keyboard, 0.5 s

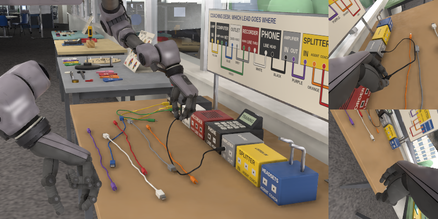R -169 362 681, 13 93 -34, 84 8 53, 29, tips 15 25 124, 22 69 125, 5 69 126, -11 40 67, -27 38 59. L 53 376 1335, -18 98 0, -83 -15 54, 6, tips 15 -36 124, 21 -57 125, 5 -57 125, -12 -43 55, -28 -40 51. Base. Camera 1291, 0 26 97, 100 0 0

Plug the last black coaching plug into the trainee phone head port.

R> x1 L> d15 r1 s19 k5 e19 l3 x6
